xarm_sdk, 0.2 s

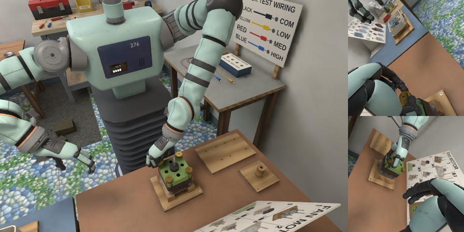R 422 -254 212, 0 0 -100, 51 86 0, 65, tips 12 1 104, 20 78 105, 5 79 105. L 439 -37 111, 0 0 -100, -25 97 0, 4, tips 19 -28 90, 15 -51 92, 5 -38 53. Base. Camera 833 -146 664, -69 30 -66, 43 90 -5
right.set_servo_cartesian([422.0, -253.9, 212.2, 179.9, -0.1, 149.7])
right.set_gripper_position(682)
right.move_thumb(12.2, 1.1, 103.9)
right.move_index(20.2, 78.3, 105.3)
right.move_middle(5.0, 78.5, 104.9)
left.set_servo_cartesian([439.2, -37.1, 111.1, 179.8, 0.0, -165.4])
left.set_gripper_position(39)
left.move_thumb(19.2, -27.8, 90.0)
left.move_index(15.0, -50.7, 91.7)
left.move_middle(5.3, -37.6, 52.7)
base.move(0.0, 0.0, 0.0)

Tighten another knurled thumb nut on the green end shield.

right.set_servo_cartesian([422.7, -253.3, 211.9, 180.0, -0.1, 149.7])
right.set_gripper_position(684)
right.move_thumb(12.2, 1.0, 103.9)
right.move_index(20.2, 78.8, 105.3)
right.move_middle(5.0, 78.4, 104.9)
left.set_servo_cartesian([443.2, -35.5, 112.4, 179.9, 0.0, -165.1])
left.set_gripper_position(55)
left.move_thumb(19.2, -25.8, 90.0)
left.move_index(15.1, -50.9, 91.3)
left.move_middle(5.3, -36.9, 53.1)
base.move(0.1, 0.1, 0.0)
